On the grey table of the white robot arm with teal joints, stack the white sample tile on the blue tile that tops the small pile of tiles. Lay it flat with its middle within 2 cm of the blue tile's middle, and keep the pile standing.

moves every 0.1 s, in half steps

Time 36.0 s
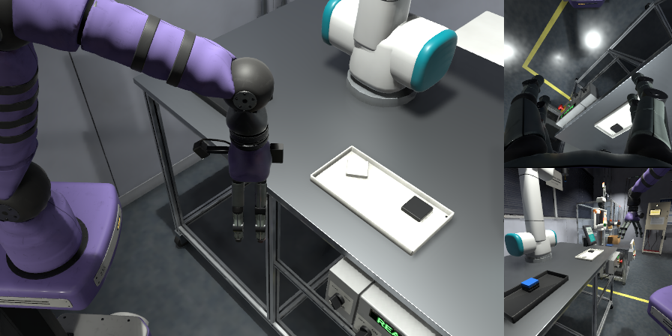C546 R495667391500600500506500600126t518426647i518574647m482574647r482426647e417577397

hold
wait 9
R501500502500502500500t500506500i500494500m500494500r500506500
R504500505500504500500t500512500i500489500m500489500r500511500
R509502509500508500500i500489500m500489500r500511500
R513506514500512500500t500509499i500489499m500489499r500511499
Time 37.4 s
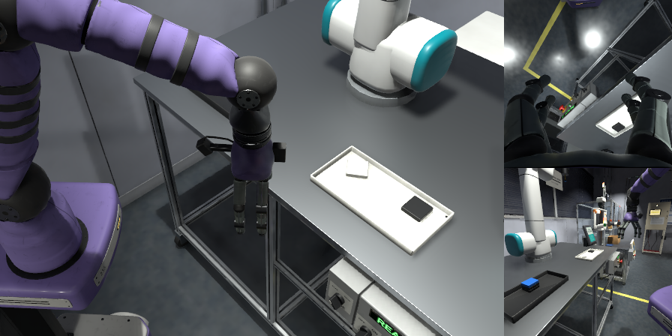C546 R497668393500600500511500599109t518438647i518563647m482563647r482437647e418577397

R518508518502514499500t500506500i500489500m500489500r500511500
R524510522502518499500t500505500i500489500m500489500r500511500
R528510526502524499500t500506500i500488500m500488500r500512500
R533512531502528499500t500507500i500489500m500489500r500511500
R536514534500530500500t500508500i500490500m500490500r500510500
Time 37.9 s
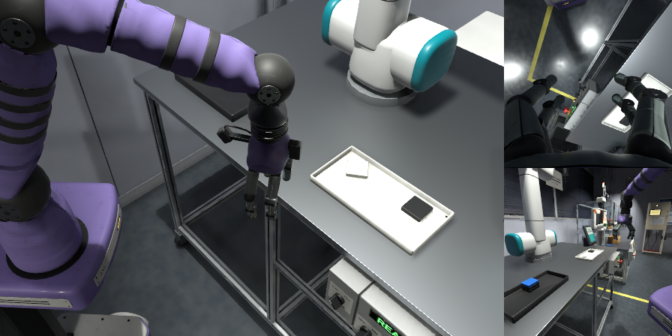C546 R504670399501600502530498595085t518446647i518547647m482547647r482453647e425580399

R540516536500532500500t500508500i500495500m500495500r500505500
R542514537502534499500t500508500i500496500m500496500r500504500
R541514536503534496500t500501500i500499500m500499500r500501500
R541514538501534497500t500505500i500485498m500485498r500515498
R540514541502534499500t500501500i500499500m500499500r500501500
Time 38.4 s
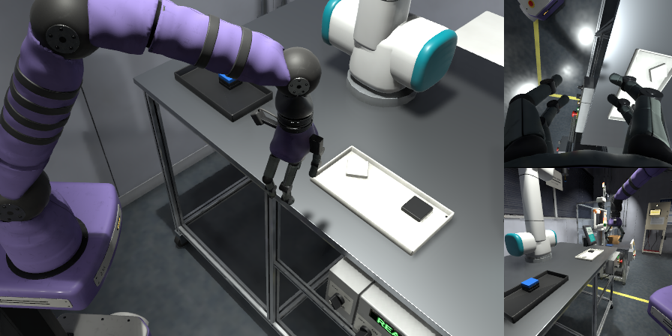C546 R516675411502600502561497579065t518455647i518536646m482536646r482464646e436585404

R541514540502534499500t500504500
R541516538502534499500t500503500
R541516538502534499500
R541516540501534497500
R541514540501532497500
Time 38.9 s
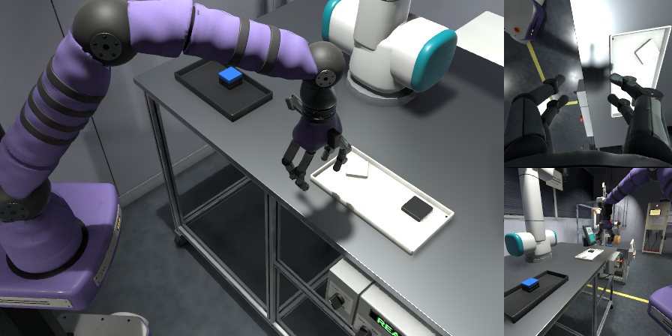C546 R528679422503600502584496555065t518459647i518540647m482540647r482460647e446593410

R541514540502534499500
R541516538502534499500
R541518540501534497500
R541516538501534497500
R539516539504534498500
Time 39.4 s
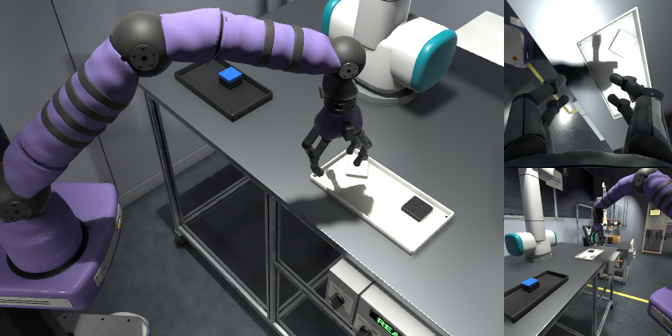C546 R540684433504600502597495524065t518459647i518540647m482540647r482460647e455603418

R539514539504534498500
R538514537501532497500
R534514535501530497500
R532514534502528499500
R530512534502524499500
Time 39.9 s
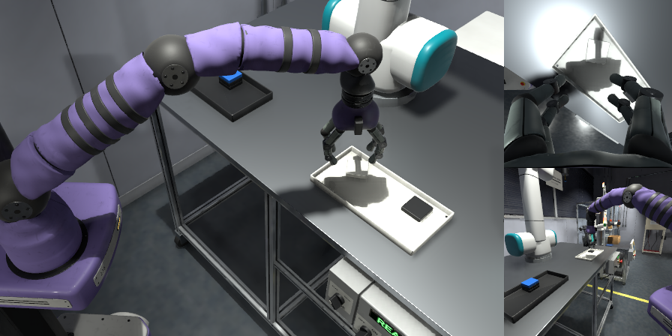C546 R550688442506600502600494494065t518459647i518540647m482540647r482460647e464617423

R525510530502520499500
R517506521502516499500
R513504514499512498500
R513504505499508498500
R508502498500506500500
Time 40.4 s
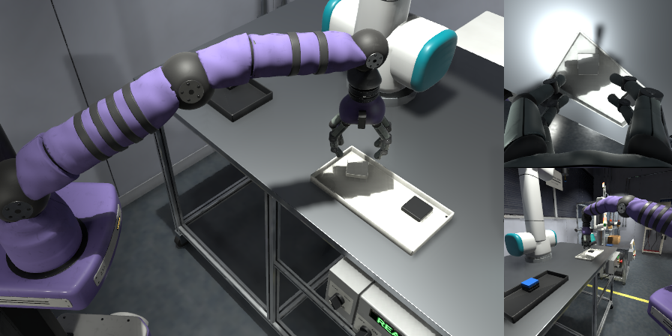C546 R554690447507600502598493482065t518459647i518540647m482540647r482460647e469627427

hold
R502500499
hold
hold
R500500500i500499500m500499500r500501500
R500504500t500505499i500494499m500494499r500506499
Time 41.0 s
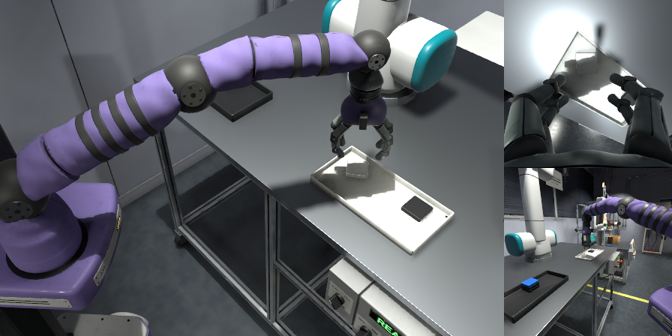C546 R555690447507600502598494481065t518459647i518540647m482540647r482460647e470629426

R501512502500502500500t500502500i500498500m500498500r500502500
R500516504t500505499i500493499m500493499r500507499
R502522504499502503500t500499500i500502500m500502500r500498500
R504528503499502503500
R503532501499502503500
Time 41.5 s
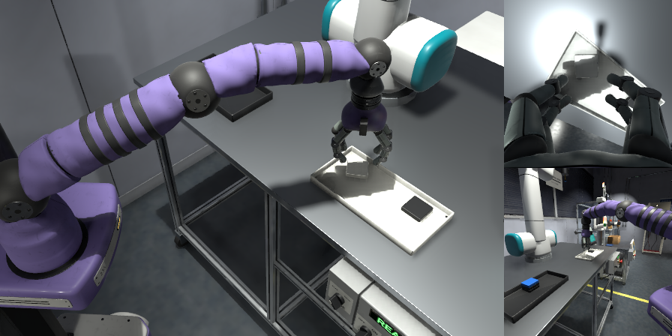C546 R555695447506600501598495480057t518463646i518536646m482536646r482464646e471633427

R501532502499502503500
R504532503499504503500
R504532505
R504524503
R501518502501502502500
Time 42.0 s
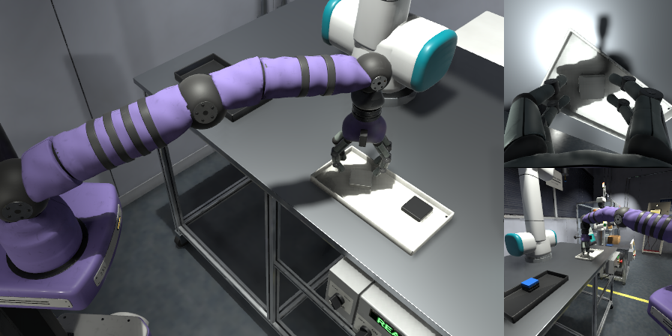C546 R556704448504600500597496478061t518461646i518539646m482539646r482461646e474640427

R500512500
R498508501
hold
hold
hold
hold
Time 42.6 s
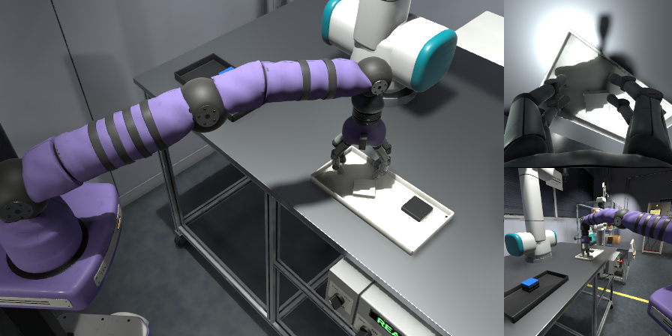C546 R556706449503600501597497477061t518461646i518539646m482539646r482461646e474641427

R500500496
R502500490498498501500
R503500483
R504502476500498500500
R507500468502496499500
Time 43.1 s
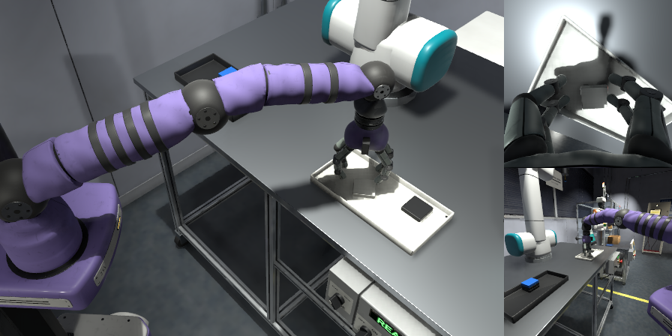C546 R557706445503600500598497478061t518461646i518539646m482539646r482461646e474641425

R507502463500496500500
R506502466
R505500473500498500500
R505498482
R502500490500498500500
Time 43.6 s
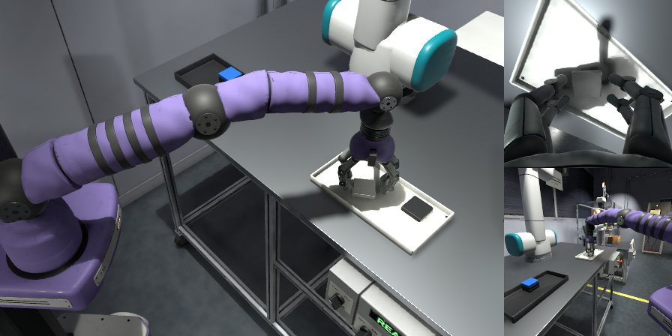C546 R558707437502600500598498481061t518461646i518539646m482539646r482461646e475641421

R500500496
hold
R500500500
hold
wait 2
R499502498
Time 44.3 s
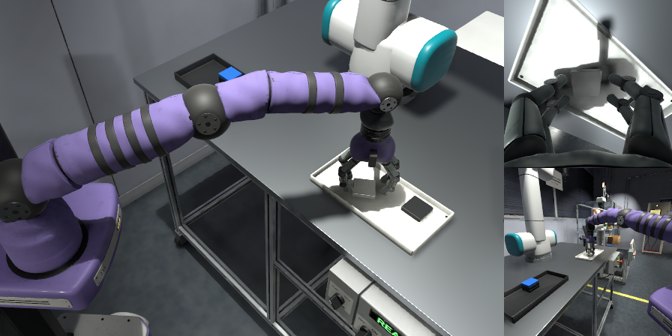C546 R559707437503600500598498481061t518461646i518539646m482539646r482461646e475640421

R499504498
R499504498
R500506500
R500506500
R500506500501500502500
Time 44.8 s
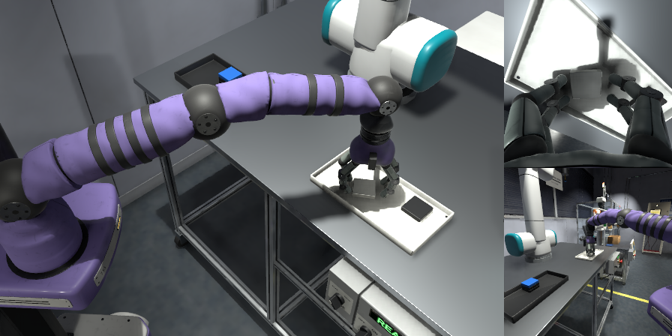C546 R559709436502600500598498481061t518461646i518539646m482539646r482461646e476641421

R498506501
R498510501
R501508502498500501500
R500508500
R502508499
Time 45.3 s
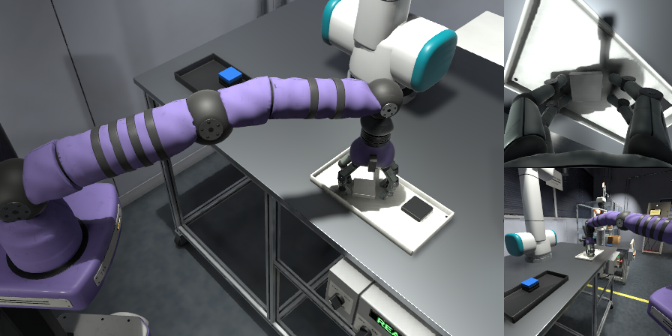C546 R558711437501600500598499481061t518461646i518539646m482539646r482461646e476644421

R500500500
Rr500500501
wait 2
Rr500500501
hold
Rt500504500i500496500m500496500r500504500
R500500500t500505500i500495500m500495500r500505500
hold
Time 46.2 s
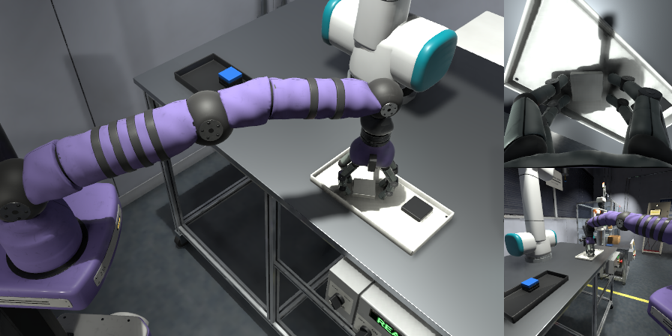C546 R558710437501600500598499481056t518464646i518536646m482536646r482463647e476644421

Rt500505500i500495500m500495500r500505500
Rt500504500i500495500m500495500r500505500
Rt500504500i500495500m500495500r500505500
Rt500501500i500495500m500495500r500505500
Ri500498500m500499500r500502500
Rt500508499i500489498m500490498r500511498
Rt500514497i500481495m500481495r500520495
Rt500518496i500476493m500476493r500525493
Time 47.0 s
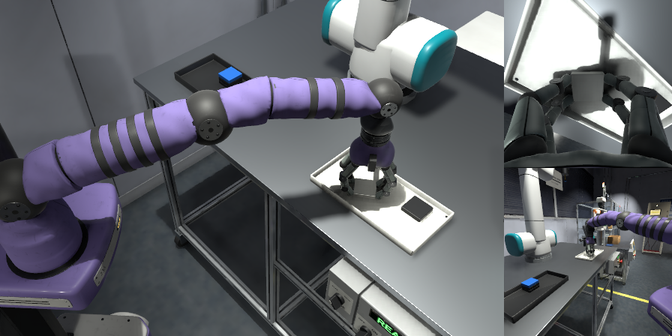C546 R558710437501600500598499481045t518470647i518530646m482530646r482469646e476644421

Rt500516495
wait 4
R499496498
R499494498
R497488499
R494482501
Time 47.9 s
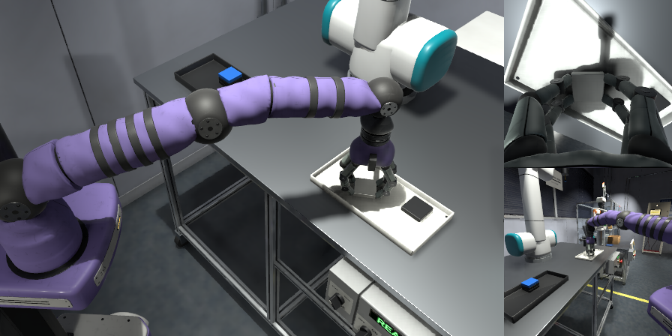C546 R558709436501600500598499481044t518470646i518530646m482530646r482469646e476642421

R492478502
R491474504
R486468509
R482464513
R476462520500496500500
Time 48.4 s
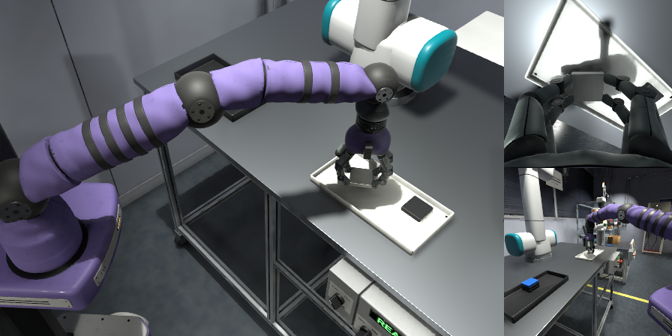C546 R555703438501600500598499481044t518470646i518530646m482530646r482469646e473634423

R471464527500490500500
R464466540500488500500
R463470547501488502500
R461472552501486502500
R458476556500484500500
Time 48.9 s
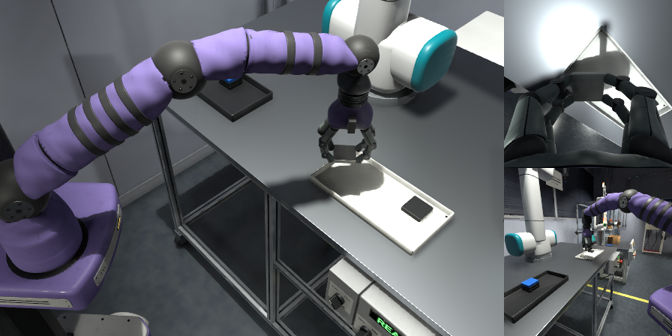C546 R546693449501600501600499493044t518470646i518530646m482530646r482469646e465621428

R456478561500484500500
R455482564498484501500
R455488564498482501500
R456490565500482500500
R458490565500484500500
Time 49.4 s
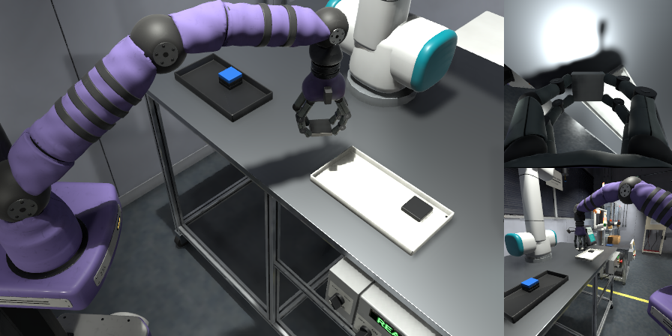C546 R533689467501600500600499509044t518470646i518530646m482530646r482469646e457614436

R458492565501484502500
R456494565501484502500
R453496565500484500500
R453498565500484500500
R455498564500484500500
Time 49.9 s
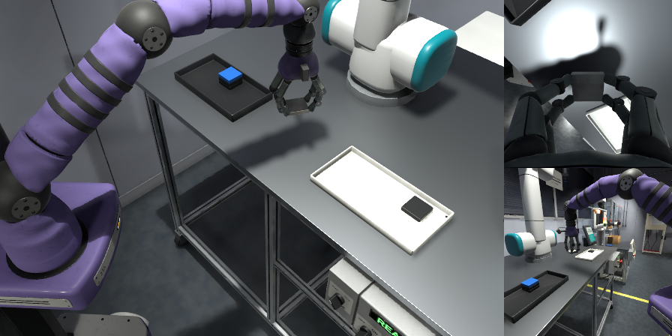C546 R521688485501600500597499525044t518470646i518530646m482530646r482469646e450611443

R458498565500484500500
R456498565500484500500
R454498566500484500500
R453498565500484500500
R453500565500482500500
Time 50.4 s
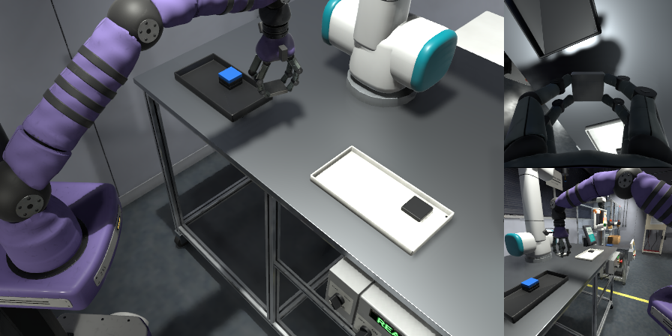C546 R508687503501600500592499539044t518470646i518530646m482530646r482469646e445612451

R453502565500482500500
R452502563501484502500
R454502562503484501500
R457504558500486500500
R459506553500486500500
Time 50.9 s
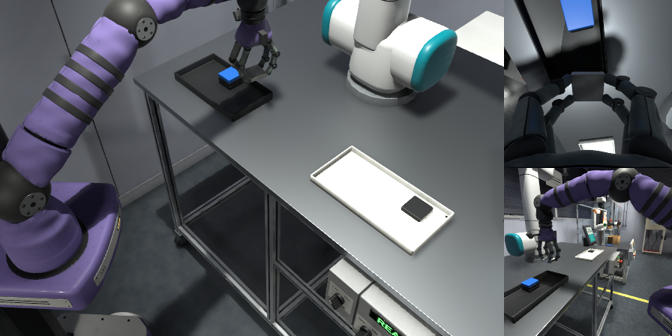C546 R496688521500600500585500553044t518470646i518530646m482530646r482469646e440617459

R463506547500488500500
R467504542500488500500
R472504538500490500500
R475504532502492499500
R478500528502492499500
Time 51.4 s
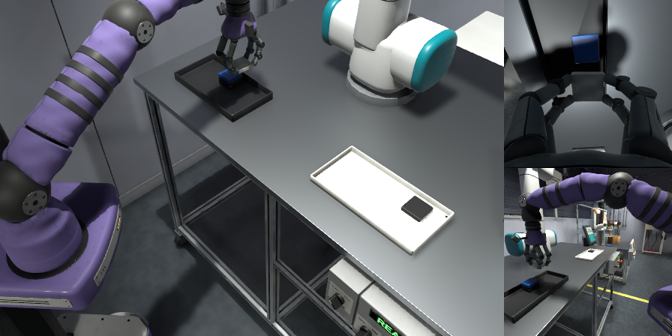C546 R487690532501600500578499562044t518470646i518530646m482530646r482469646e437622466

R481500525500492500500
R484504519
R486502513500496500500
R491500509
R495502507
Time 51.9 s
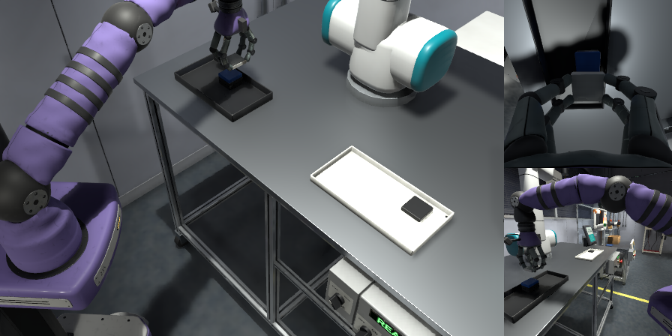C546 R483690537501600500575499566044t518470646i518530646m482530646r482469646e436625469

hold
hold
hold
hold
R498500501
R495504504
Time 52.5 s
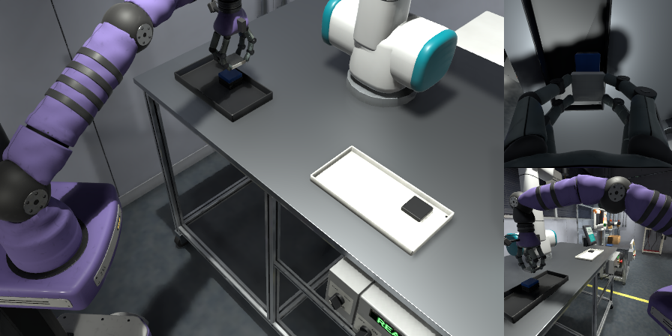C546 R482691538501600500575499566044t518470646i518530646m482530646r482469646e436626469

R491508509
R487512511
R486520513
R488526512
R492526511
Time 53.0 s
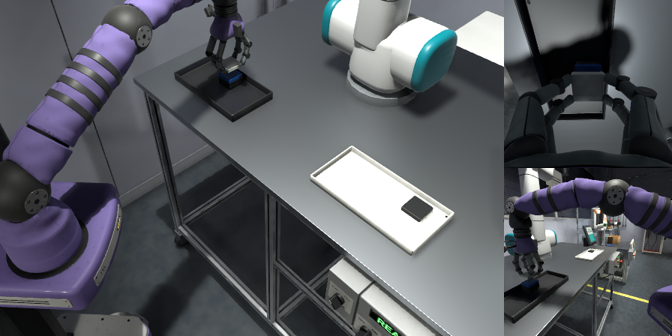C546 R480695541501600500575499566044t518470646i518530646m482530646r482469646e434628471

R494522505
R495514504
R499508503
R501504502
hold
